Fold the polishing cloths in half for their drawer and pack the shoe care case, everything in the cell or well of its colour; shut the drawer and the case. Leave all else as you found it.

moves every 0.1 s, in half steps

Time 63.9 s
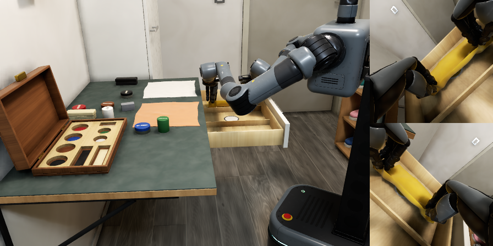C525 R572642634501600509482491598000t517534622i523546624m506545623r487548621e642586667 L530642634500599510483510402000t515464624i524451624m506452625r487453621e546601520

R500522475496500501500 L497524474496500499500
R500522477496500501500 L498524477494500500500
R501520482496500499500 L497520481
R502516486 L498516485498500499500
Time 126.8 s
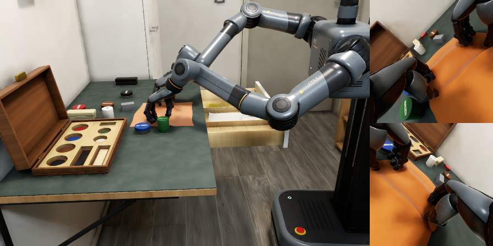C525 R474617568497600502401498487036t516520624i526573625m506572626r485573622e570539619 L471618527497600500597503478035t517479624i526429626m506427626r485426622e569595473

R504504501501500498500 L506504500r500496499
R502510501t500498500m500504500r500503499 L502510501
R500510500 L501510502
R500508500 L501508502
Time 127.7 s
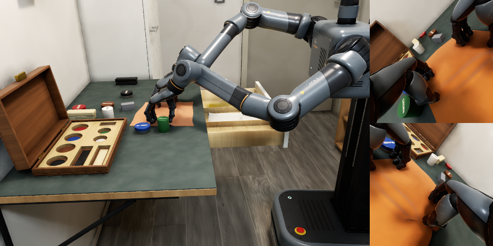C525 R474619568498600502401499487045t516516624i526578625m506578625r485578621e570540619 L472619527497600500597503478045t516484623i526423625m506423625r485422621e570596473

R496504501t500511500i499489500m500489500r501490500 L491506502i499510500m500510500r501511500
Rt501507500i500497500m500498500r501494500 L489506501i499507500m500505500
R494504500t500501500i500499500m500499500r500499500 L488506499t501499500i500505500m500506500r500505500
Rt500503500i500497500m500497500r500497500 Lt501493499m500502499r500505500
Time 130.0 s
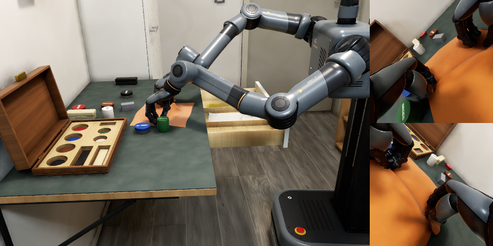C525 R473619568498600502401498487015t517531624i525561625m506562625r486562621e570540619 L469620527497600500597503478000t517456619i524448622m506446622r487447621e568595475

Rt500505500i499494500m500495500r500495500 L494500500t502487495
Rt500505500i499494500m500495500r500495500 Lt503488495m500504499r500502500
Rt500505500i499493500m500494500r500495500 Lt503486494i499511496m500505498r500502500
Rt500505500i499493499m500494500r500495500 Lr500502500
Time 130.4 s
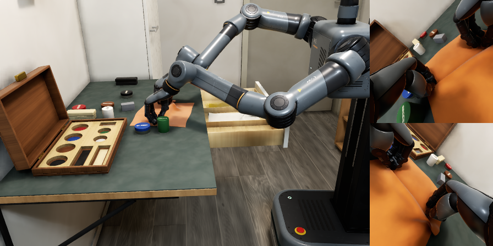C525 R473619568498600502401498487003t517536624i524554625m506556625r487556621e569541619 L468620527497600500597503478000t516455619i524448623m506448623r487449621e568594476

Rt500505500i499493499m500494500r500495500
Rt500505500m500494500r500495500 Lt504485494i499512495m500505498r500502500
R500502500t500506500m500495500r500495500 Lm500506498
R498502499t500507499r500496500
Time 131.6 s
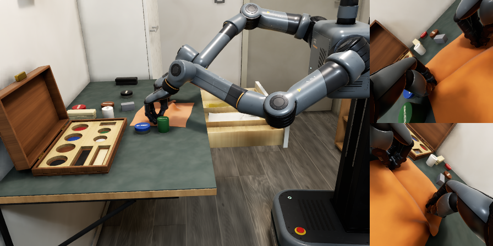C525 R473618568498600502401499487000t515543624i524549625m506548625r487548621e570540619 L468618527497600500598503478000t516455620i524449624m506450624r487452621e568594475

R515476500e509474506 L510474501
R520480501t502500500i500501500m500503499r500504500 L516478500
R522486502i500502500 L518486501t504482492
R519490499t501500500 L516490500r500496500
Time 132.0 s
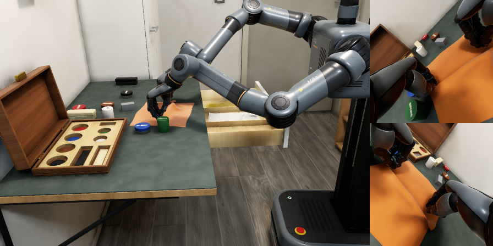C525 R477613568498600502401498487000t516542624i524552625m506550625r487550621e572535621 L471614527496600500597503478000t516455620i524449624m506450624r487452621e568594474

R513494499t501507497i500496498m500499499 L513494499
R507498498t502515494i499491496m500496498 Lm500507497
Rt503518493i499489496m500495498 Lr500499500
Rt504523490i499486494m500493497 L499498502i499515493
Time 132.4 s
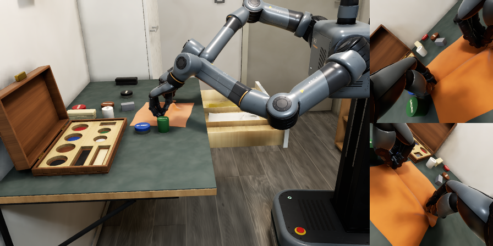C525 R478613568498600502401498487000t516544623i524552625m506551624r487551621e572534622 L473613527497600500597503478000t516455621i524448624m506449624r487449621e569594473

Rt504521491m500494497
Rt503514495i499490496m500496498 Lm500507496
Rt503512495i499491496
Rt502512496i499491497m500497498
Rt502511496i499492497
Rt502512495i499491496
Rt502510497i499492497
Rt502512495i499491496
Rt503515494i499490496m500495498
Rt502511496i499491497m500496499
Rt503514494i499490496m500495498
Rt502510496i499491497m500496498
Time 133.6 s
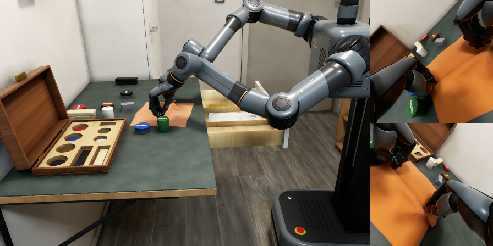C525 R478613568498600502401498487000t516544623i524553625m506551625r487551621e572534622 L473613527497600500597503478000t516455621i524449624m506450624r487449621e569594473

Rt502508497i499493497m500497498
Rt502511496i499492497
Rt502512495m500497498
Rt503514495i499490496m500496498
Rt503515494
Rt503516494i499489496m500495498
Rt503514495i499490496m500496498
Rt503512495i499491496
Rt502508497i499493497m500497498
Rt502509497
Rt503514494i499490496m500496498
Rt503516494i499489496m500495498
Rt503515494
hold
Rt502510496i499492496m500497498
Rt502509497i499492497
Rt502510496
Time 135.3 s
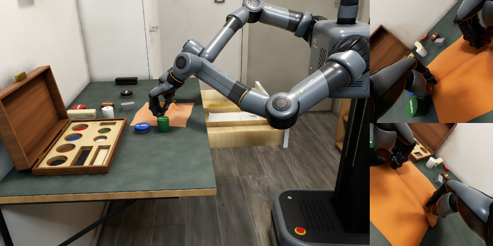C525 R478613568498600502401498487000t516544623i524552625m506551624r487551621e572534622 L473613527497600500597503478000t516455621i524449624m506450624r487449621e569594473

Rt503515494i499489496m500495498
Rt503514495i499490496
hold
Rt502510496i499492496m500496498
Rt502508497i499493497m500497498
hold
Rt503515494i499489496m500495498
Rt503516493
Rt503515494
Rt502511496i499491497m500496498
hold
Rt502509497i499492497m500497498
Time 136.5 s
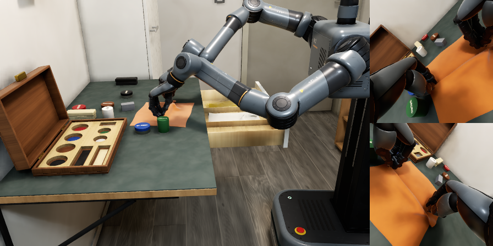C525 R478613568498600502401498487000t516544623i524552625m506551625r487551621e572534622 L473613527497600500597503478000t516455621i524449624m506450624r487449621e569594473

Rt502508497i499493497
Rt502508497
Rt502511496i499492497
R504498501t502508497i500495498m500499499r500503501 L504500499t504485494i499512495m500504498r500497501
R510498501t501487503i501514503m500512503r499516504 L511500499t501508503i501490503m500484504r498480505
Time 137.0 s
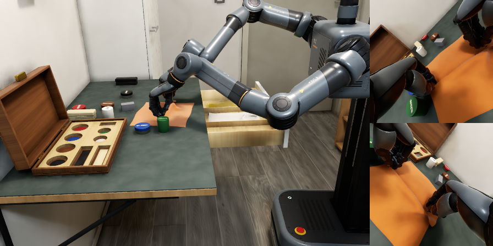C525 R479613568498600502401498487000t516544623i524553625m506552625r487553622e572534623 L473613527497600500597503478000t516455621i524448624m506449624r487447621e569594473

R519498499t499467504i504538503m500540504r497539504 L519500497501500498500t500536505i503468504m500462504r496458503
R532498498t500450501i505550498m500553500r495551498 L530498498t497553502i504455501m500450501r496454500
R542500497499502498500t501456497i504539496 L538498498501498498500t501546499i504460498r497467497e515508475
R549500496t501470495i502521495m500521496e514478516 L545498495t502530496i503473495
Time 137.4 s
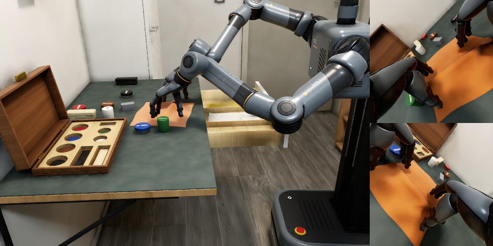C525 R486613567499600501401499488089t517497625i529602625m506603626r482603622e575531626 L480613527498600500598502479085t515503624i528403626m506400627r483399623e571596469

R551498495501500498500m500507498 L549500494499498498500m500490498r499491497
R551496495501500498500i500502499 L549498494m500494498
R550498497r500501500 L548498498
R550500497501500496500 L549498496501500496500r500499500
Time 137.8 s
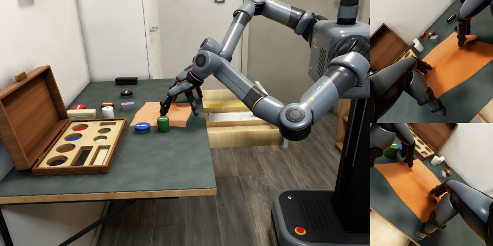C525 R498612567500600501401500489096t516487622i529602625m506606625r482607621e578527631 L491613526498600500598502479096t517512622i529394624m506393624r482393621e576599464

R550500497 L549498494
R552500497e516484517 L549500494499500498500
R549504496499500498500e513486512 L545504495499498498500
R540514498 L536514497
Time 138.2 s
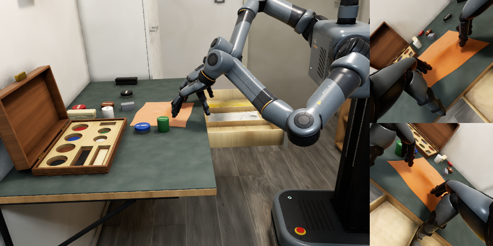C525 R509613566501600501401501489096t516487622i529602625m506607625r482607621e581524635 L502613525500600500598500480096t517513622i529394624m506393624r482393621e581602460

R527524499 L523524498
R515528500501500498500 L513528499
R506524500 L504524499
R502518499 L502518499
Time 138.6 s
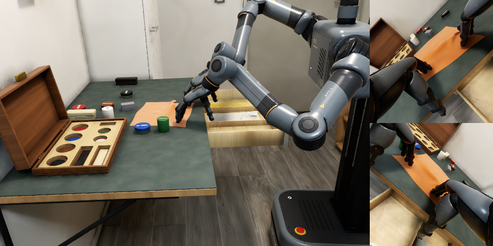C525 R512618566502600502401502489096t516487622i529602625m506607625r482607621e581526636 L504619524500600500598500481096t517513622i529394624m506393624r482393621e585605458

R500512500 L502510501
hold
L500502500501500498500
R500500500m500501500
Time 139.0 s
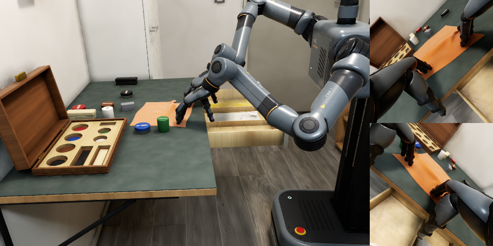C525 R512619566502600501401502489096t516487622i529602625m506607625r482607621e580527636 L504619524501600500598499481096t517513622i529394624m506393624r482393621e586605458

Lm500500501
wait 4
R504500501 L506504502
R510500501 L514504502
R516500500 L522502502m500502500
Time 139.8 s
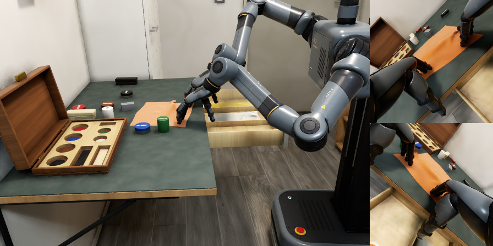C525 R513619566502600501401502489096t516487622i529602625m506608625r482607621e581527636 L506619524500600500598500481096t517513622i529394624m506390624r482393621e586606458

R519500499 L527502499
R521500499m500499500 L527500499m500505501
R521500499 L527500499
R518500501 L527500499m500504501
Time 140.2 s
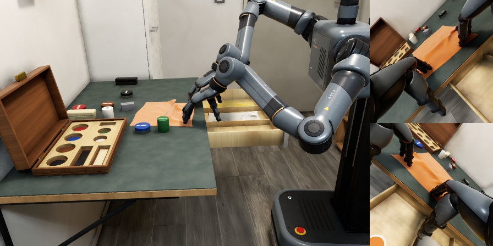C525 R517619566502600501401502489096t516487622i529602625m506608625r482607621e582527638 L512619525500600500598500481096t517513622i529394624m506391624r482393621e589607456

R518500501e506492502 L525500500
R516500500 L521502499
R511500499 L515502500m500503500
R504502499 L508502500
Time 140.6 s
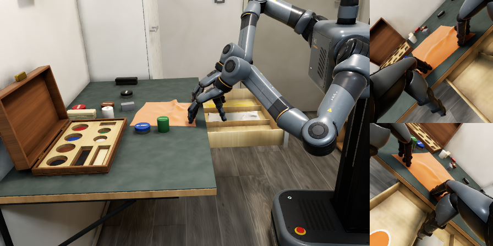C525 R520619566502600501401502489096t516487622i529602625m506607624r482607621e583526639 L516619524500600500598500481096t517513622i529394624m506392625r482393621e592608455

hold
Lm500504501
hold
hold
hold
hold
hold
hold
Rm500499500
Lm500505501
hold
hold
Rm500498501
hold
hold
hold
hold
hold
hold
hold
hold
hold
hold
Rm500498500
Lm500505501
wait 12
Lm500506502
Rm500498501
R500498500t500508502i500499500m500496501r500497500 L502500501t500492502i500502501m500506501r500502500
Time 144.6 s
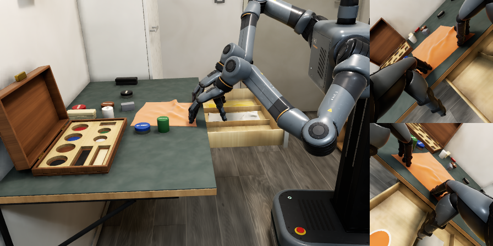C525 R520619566502600501401502489096t516487622i529602625m506607625r482607621e583526639 L516619525500600500598500480096t517513622i529394624m506393625r482393621e592608455

R500490500t500514502i499494500m500491500r501492500 L500492500t500486502i499507501m500509500r501508500
R498480499t500517502i499490500m500489500r501488500 L498482499t500483501i499511501m500512499r501512500
R489468501t500513500i499492499m500489499r501488500 L487468501t500488500i499512500m500510499r501511500
R476462504t500505500i499492499m500488500r501488500 L475460502500502500500t499496500i499511500m500511500r501511500
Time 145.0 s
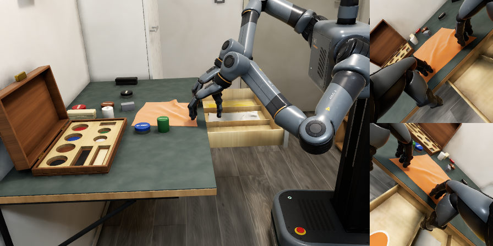C525 R520615566502600501401502489074t517504624i528592625m506596625r483596621e584524639 L515615525501600500598499480075t517496624i528406625m506405624r483404621e589607455

R455472505500502500500t500504500i500497500m500494500r500495500 L456472503499504502500t499496500i500504500m500505500r501510500
R437486504499504502500t500502500i500496500m500495500r500495500e486498476 L438488506499504502500i500505500m500505500r500504500
R429496504t500504500i500499500m500501500r500497500 L430498508499504502500t500497500i500501500m500500499r500503500
R431498504501502502500t501510500i500496500m500499500 L430500508501504502500t501491500i500505500m500502500
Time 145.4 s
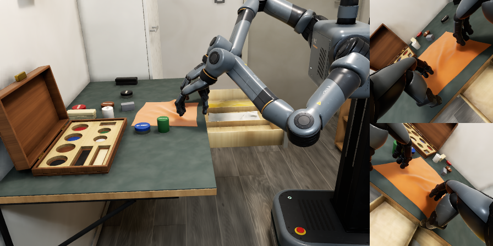C525 R505611567501600501400502491064t517508624i527587625m506589625r484587621e582523635 L501612526500600500597500477064t517493624i527412625m506411624r484412621e582602460

R432498505501504502500t500499500i500501500r500498500 L431500509501504502500t500501500i500501500m500501500
R432500505t500506500i500495500m500496500 L430498506501504502500t500493500i500505500m500503500
R432502505499502504500t500495500i500499500m500497500e477518469 L428500506501504504500t500504500i500500499m500502500
R432502505499502504500i500499500m500498500 L430502506501504504500i500499500
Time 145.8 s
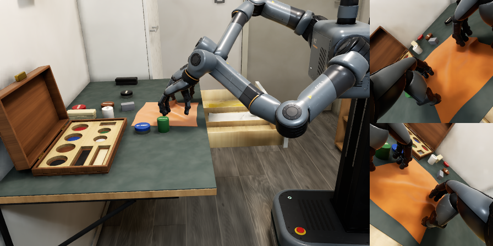C525 R490611568500600502400500493058t517511624i527584625m506586625r484586621e577527628 L485612527499600500597501474058t517489624i527416624m506413624r484413621e574598466

R436500506499504504500 L434502507501504504500i500498500
R443498504i500501500 L438502506499504504500
R456508503 L453510506
R470518502501502502500 L468518502
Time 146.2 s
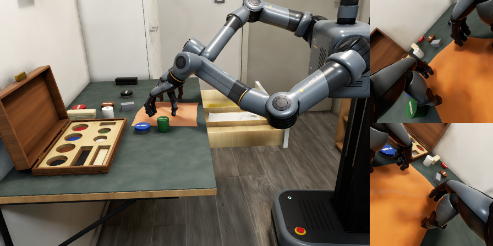C525 R479613569499600501400499494062t517507624i527585625m506586625r484586621e573533623 L473613528498600500596502472062t517492624i527414625m506414624r484413621e569593473

R483520502 L484518500
R494512500 L494514500501500502500
R499506502 L500508500
R500502500
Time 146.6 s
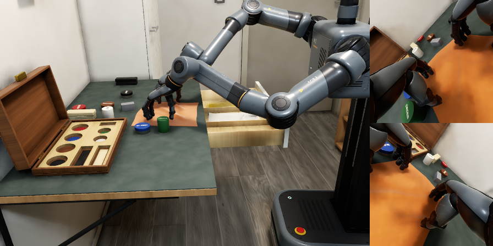C525 R477615569498600502400499495062t517507624i527585625m506586625r484586621e571536621 L472616529497600500596503471062t517492624i527414625m506414624r484413621e569594474

L500498500500500500500
hold
L500500500
R501508502 L502508499
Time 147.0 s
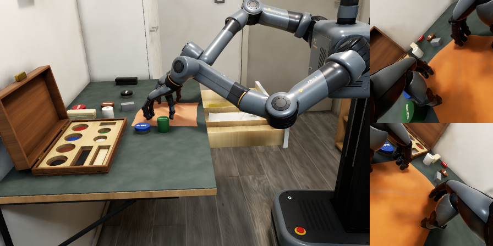C525 R477615569498600502400498495062t517507624i527585625m506586625r484586621e571536621 L472616528497600500596503471062t517492624i527414625m506414624r484413621e568594474

R503516503e499502498 L502514499
R502520501 L502516501
R502516499 L504516501
R502512501 L504510499
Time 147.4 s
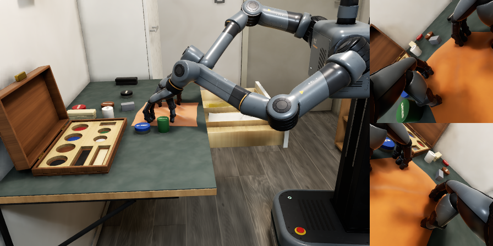C525 R477619569498600502400498495062t517507624i527585625m506586625r484586621e571537621 L472619528497600500596503472062t517492624i527414625m506414624r484413621e569596473

L502504501
hold
hold
Rt500503500i500496500m500495500r500495500 Lt500496500i499505500m500505500r500504500
hold
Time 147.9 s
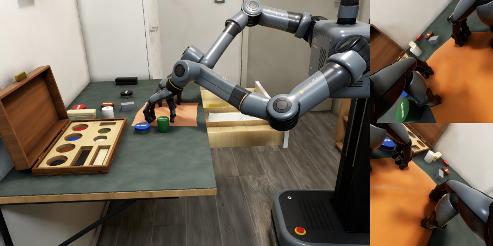C525 R477619569498600502400499495059t517508624i527584625m506584625r484584621e571537621 L472619528498600500596502471059t517491624i527416625m506416624r484415621e569596473

Ri500496500m500495500r500495500 Li500505500m500505500r500505500
Rt500504500i500496500m500495500r500495500 Lt500496500i500505500m500505500r500505500
Ri500496500 Lr500505500
Rm500498500 Lt500496500
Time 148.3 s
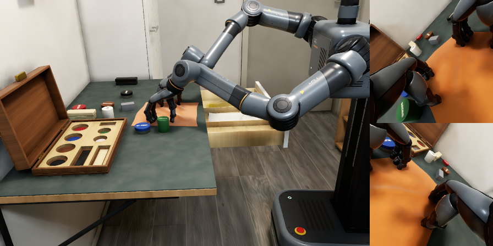C525 R478619569499600502400499495053t517509624i526579625m506578625r485578621e571537621 L473619528498600500596502471052t516490624i526422625m506422624r485421621e569596473

Rt500504500 Lt500495500
Rt500505500
hold
Lt501495500
Rt500505500 L498504499t501497500i500501500r500503500
Lt501491500i500504500m500502500r501506500
Lt500495500i500499500m500500501r500499500
Ri500497500m500498500r500496500 Lt501493500i500503500m500501500r500502500
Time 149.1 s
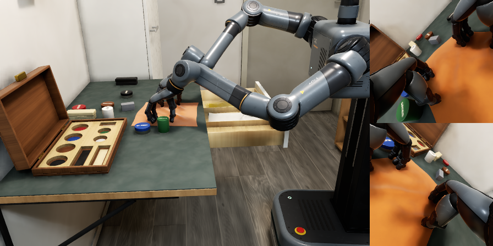C525 R478619569499600502400499495051t517510624i526578625m506578625r485578621e571537621 L473619528498600500596502471048t516488624i526424625m506423625r485426621e570596473

Rt501515499i499491499m500495499r501494500 Lt500497500i500498500m500499500r500496500
Rt501524496i499487497m500493498 Lt500496500
Rt501521497i499490498m500494499r500495500 Lt501495499
Rt500496500i501508501m500504501r500505500
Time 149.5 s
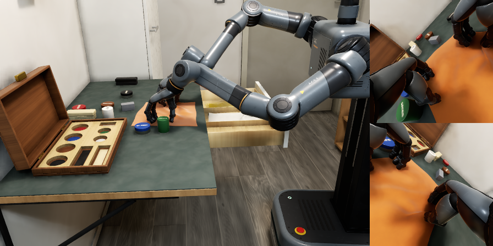C525 R478619569499600502400499495024t517529622i525566623m506572623r485572621e571537621 L473619528498600500596502471049t516488624i526423625m506422625r485422621e570596473

Rt499485502 Lt501494499
Rt499482502 Lt501494500
Rt499485501
Rt500489501
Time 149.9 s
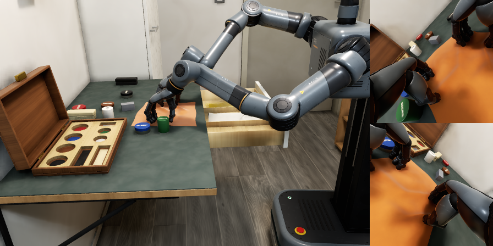C525 R477619569498600502400498495045t517516623i526578625m506577625r485578621e571537621 L473619528498600500596502471047t517485623i526423625m506422625r485422621e570596473

Rt500491500 Lt500495500
Rt500494500
hold
Rt500498500
Rt500499500 Lt500498500i500505500m500505500r500505500
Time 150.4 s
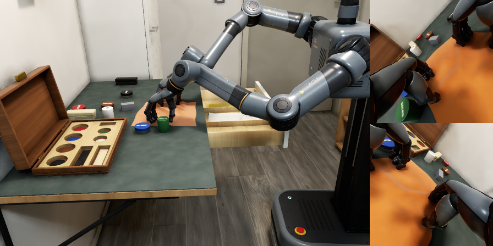C525 R477619569498600502400498495050t517511624i526578625m506578625r485578621e571537621 L473619528498600500596502471046t517485624i526423625m506422625r485422621e570596473

Lt500499500
Rt500500501 Li500505500m500505500r501506500
Rt500501501 Lt500499500i500505500m500505500r500506500
Lt500495500i500501500m500501500r500506500
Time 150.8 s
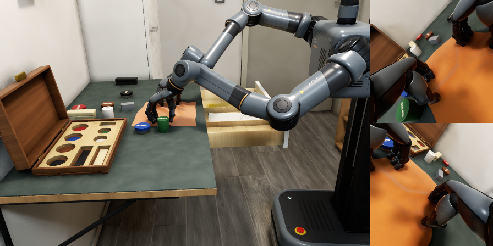C525 R477619569498600502400499495049t517512624i526578625m506578625r485578621e571537621 L473619528498600500596502471040t517485624i526429625m506429625r485429621e569596473

Rt500502500 Lt501486498i500506499m500502499
Lt500494500i500502500m500502500r500500499
Rt500503499 Lt500494500i500501500
Lt500498500i500499500m500500501r500501500
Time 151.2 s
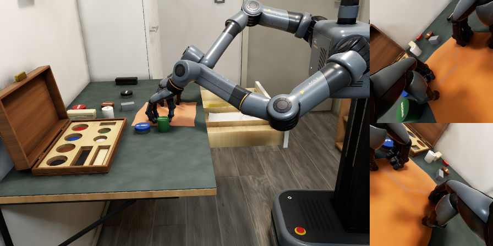C525 R478619569499600502400499495049t517513624i526578625m506578625r485578621e571537621 L473619528497600500596502471032t517479624i525431624m506431624r485431621e570596473

Rt500503499 Lt501487498i500506499m500503499r500505500
Rt500504500 Lt500497500i500500501m500501500r500500501
Lt501495499i500501500m500502499r500502500
Rt501505500 Lt500501501i500497501m500499501r500497500
Li500497500
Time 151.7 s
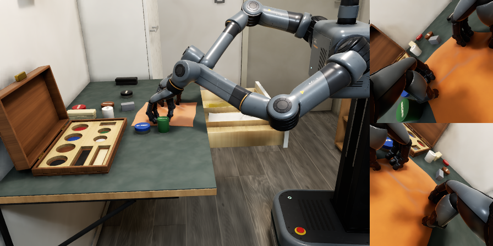C525 R478619569499600502400499495048t516513624i526578625m506578625r485578621e571537621 L473619528497600500596503471026t517475623i525433624m506432624r486433621e570596473

Rt501506500
Lt500498500i500503500m500502500r500503500
R498504501499500502500t501506499 Lt500494500i500505500m500506500r500505500
Rt501506499 L498504499501500502500
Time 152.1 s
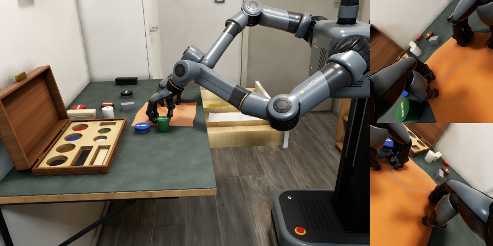C525 R478619569498600502400498495047t517514624i526578625m506578625r485578621e571537621 L473619528497600500596503471024t517474624i525434625m506433625r486434621e570596473

Rt501506499 Lt500494500i499506500m500506500r500505500
R496504501501500502500 L498506499t500498500i499505500m500506500r500505500
R496502501t500504500 Lt500499499i499506500m500506500r500505500
R498502501 L496504499499500502500i499506500m500506500r500505500
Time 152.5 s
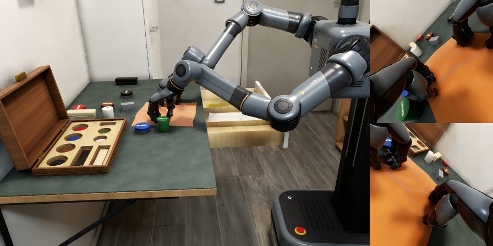C525 R478619569497600502400498495044t517517623i526578625m506578625r485578621e571537621 L473619528496600501596504472016t516473624i525440625m506441625r486440621e570596473

R498502501499500502500t500503500 Li499506499m500506499r500505500
Rt500502500 Li499506500m500506500r500505500
Li499506500m500506500r500505500
Rt500501500 Li499505500m500505500r500505500
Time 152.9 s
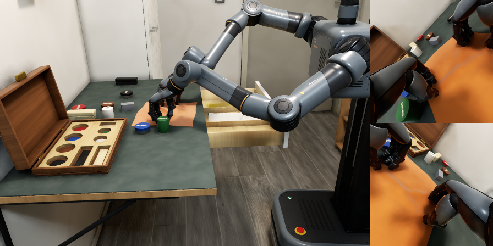C525 R478619569497600502400497495044t517517623i526578625m506578625r485578621e571537621 L473619528496600501596504471011t517474624i524446626m506448625r487446621e570596473

Lt500497500i500505499m500501500r501506500
Lt501487497i499507497m500504498r500505500
Rt500500501 Lt502476493i499512494m500506496
Lt503469489i499516492m500509495
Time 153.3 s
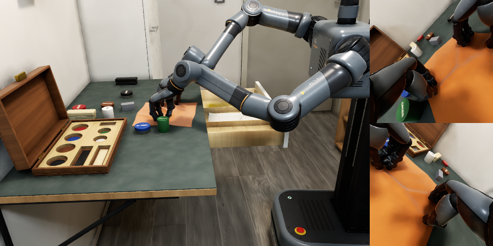C525 R478619569497600502400497495044t517517623i526578625m506578625r485578621e571537621 L473619528495600501596505471000t517465622i523453623m506452624r487452621e570596473

Lt503478492m500506497
Lt503480492i499512495
Rt500499500 Lt503480492m500507497
Li499514494m500508497
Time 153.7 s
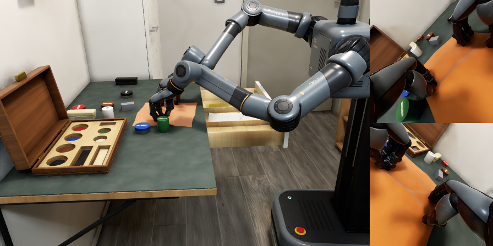C525 R478619569497600502400497495044t517517624i526578625m506578625r485578621e571537621 L473619528495600501596504471000t516461622i523453624m506452624r487452621e570596473

Rt499499499 Lt504479491m500508496
Li499515493m500508496
Lt505479491
Rt499499500
hold
hold
Rt499498500
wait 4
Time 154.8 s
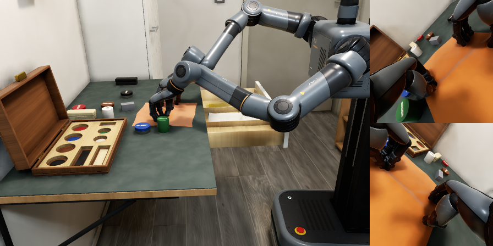C525 R477619569497600502400497495045t517516623i526578625m506578625r485578621e571537621 L472619528495600501596504472000t516460621i523453624m506455623r487452621e570596473

R500492500499500502500t500492501i501505500m500506500r499506500 L502488501499500502500
R500482500501500504500t500488500i501508500m500508500r499508500 L502480501501500504500
R498482501t500491500 L500484500
Rt500497500m500504500
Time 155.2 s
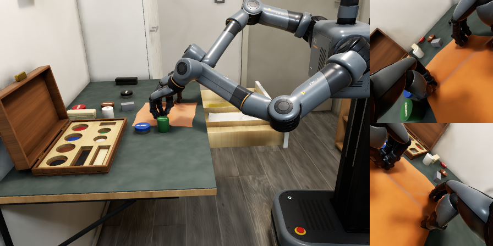C525 R477616569495600502400495495063t517506624i527585625m506585625r484585621e572536622 L473616528493600501596507472000t516460621i523453624m506455623r487452621e570596472

Rt500501500
Li499512493m500501497r500497500
R502500499 L502500501t504480492i499508495m500500498r500496500
R507498498 L506498500t502492497i500500498m500492500r499493500
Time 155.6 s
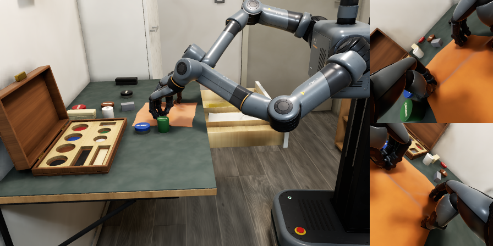C525 R477617569495600502400495495062t517507624i527586625m506586625r484586621e572536622 L473617528494600501596506471000t516458621i524450624m506452623r487449621e570596472

R509498498499500502500 L509498498t501515503i502478503m500472505r498477502
R513498499 L513498499499500502500t500530504i503465502m500464502r497467501
R515498500499500502500 L515500500t500530503i503472501r498474500
R515500500 L515502498t500524500m500486498
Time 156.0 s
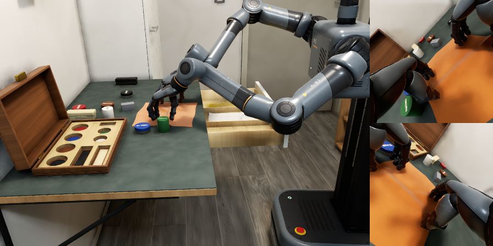C525 R480616569493600502400493495062t517507624i527586625m506586625r484586621e572535624 L475616528493600501596507471049t516484625i527420626m506418626r484419622e572597471

R513504499 L513504499i501493498m500494499r499493498
R509510498 L509508498500500500500
R504514499e499500496 L506512500t500502500e505502491
R502512499 L502512501r500499500
